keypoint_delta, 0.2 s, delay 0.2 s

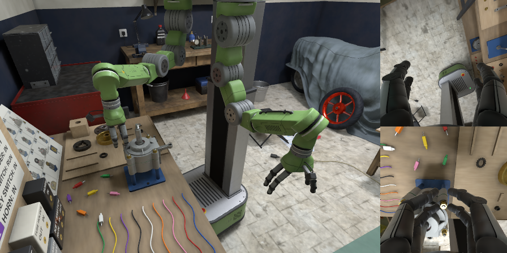R -275 484 686, 0 100 0, -45 0 89, 16, tips 19 -16 147, 18 16 147, -18 15 146, -18 -16 147. L 340 575 535, 0 100 0, -100 0 -3, 126, tips 18 74 147, 18 -74 147, -18 -74 147, -18 74 147. Base. Camera 645, 0 52 85, 100 1 0

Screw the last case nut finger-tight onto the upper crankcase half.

R506499494511501514490501483t500500500i500500500m500500500r500501499 L500500500500500500500500500 B500500500
